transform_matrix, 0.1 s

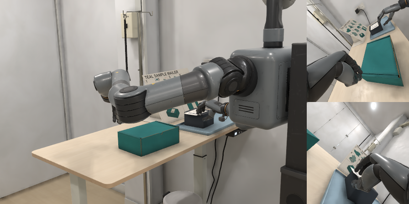R 546 -190 967, 73 -3 -69, 69 8 72, 26, tips 17 26 124, 25 68 125, 6 68 124, -15 69 121. L 576 273 1026, 7 -9 -99, -64 76 -12, 0, tips 16 -40 122, 24 -52 125, 6 -50 125, -13 -52 121. Base. Camera -587 1022 1392, 76 -61 -21, -63 -78 -3
right matrix: -0.032 0.688 0.725 0.546 0.996 0.079 -0.031 -0.190 -0.079 0.722 -0.688 0.967; gripper: 0.026; thumb: 0.017 0.026 0.124; index: 0.025 0.068 0.125; middle: 0.006 0.068 0.124; ring: -0.015 0.069 0.121
left matrix: -0.762 -0.643 0.071 0.576 -0.647 0.757 -0.095 0.273 0.007 -0.118 -0.993 1.026; gripper: 0.000; thumb: 0.016 -0.040 0.122; index: 0.024 -0.052 0.125; middle: 0.006 -0.050 0.125; ring: -0.013 -0.052 0.121
base: 0.000 0.000 0.000

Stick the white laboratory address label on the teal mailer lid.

right matrix: -0.032 0.688 0.725 0.567 0.996 0.079 -0.031 -0.190 -0.079 0.721 -0.688 0.965; thumb: 0.017 0.025 0.124; index: 0.025 0.069 0.125
left matrix: -0.762 -0.644 0.071 0.577 -0.648 0.756 -0.095 0.273 0.007 -0.118 -0.993 1.025; thumb: 0.017 -0.042 0.122; index: 0.024 -0.050 0.124
